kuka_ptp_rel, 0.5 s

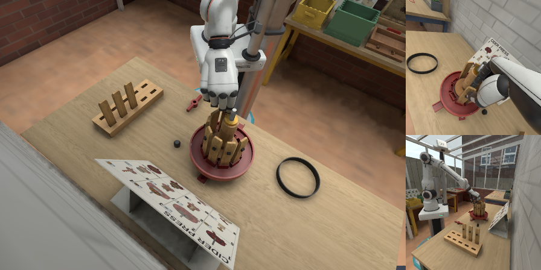R joints -69 -2 128 33 23 -43, 163 509 232, -17 6 -98, 23 97 2, 0, tips 21 51 176, 23 79 178, 9 64 89, -14 61 80, -31 59 72. Torso joints 512. Base. Camera 383 941 783, -18 -51 -84, -98 20 8

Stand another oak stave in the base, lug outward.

PTP_REL {A1 0.06, A2 0.62, A3 0.79, A4 3.60, A5 -1.46, A6 -3.11}
GRIP(2.8)
SET_thumb({thumb_x -1.0, thumb_y -15.8, thumb_z 4.8})
SET_index({index_x -2.8, index_y 15.7, index_z 5.2})
